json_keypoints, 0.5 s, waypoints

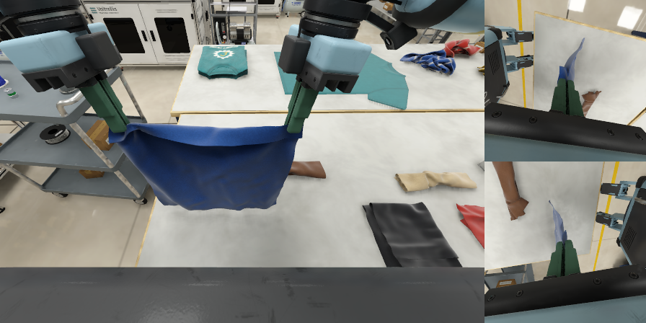R 395 -82 1160, -18 14 -97, -97 -20 15, 3. L 392 194 1164, -18 -13 -98, 98 -1 -18, 2. Base. Head 0 52. Camera 161 0 1361, 62 0 -79, 0 -100 0
{"right": {"points": [416.7, -98.8, 1277.3, 406.4, -80.2, 1158.7, 384.6, -84.7, 1162.0]}, "left": {"points": [413.2, 210.6, 1281.5, 402.8, 194.4, 1162.5, 381.3, 194.6, 1166.4]}, "base": [0.0, 0.0, 0.000], "head": [0.000, 0.908]}

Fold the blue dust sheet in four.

{"right": {"points": [380.4, -140.7, 1277.4, 361.1, -123.0, 1159.9, 342.0, -127.2, 1164.1]}, "left": {"points": [377.9, 168.9, 1279.8, 357.9, 152.3, 1162.3, 338.5, 152.5, 1167.3]}, "base": [0.0, 0.2, 0.000], "head": [-0.001, 0.907]}
